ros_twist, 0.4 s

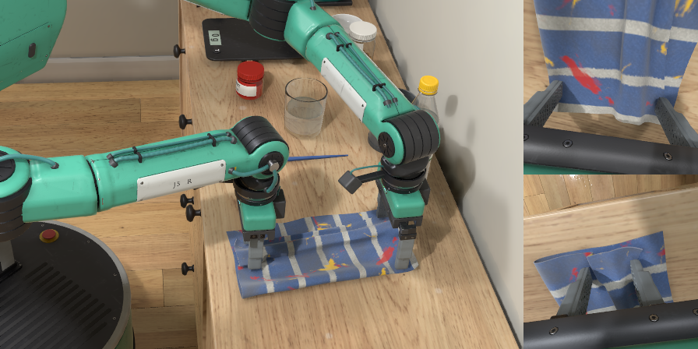R 646 71 821, 0 0 -100, -72 69 -1, 46. L 798 253 814, 2 3 -100, -72 69 0, 110. Camera 1205 -696 1788, -44 62 -65, 79 62 5

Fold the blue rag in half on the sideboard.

right_twist: {linear: {x: 0.017, y: -0.009, z: 0.029}, angular: {x: 0.00, y: 0.00, z: 0.00}}
right_gripper: {position: 0.072}
left_twist: {linear: {x: 0.000, y: 0.000, z: 0.000}, angular: {x: 0.00, y: 0.00, z: 0.00}}
left_gripper: {position: 0.110}
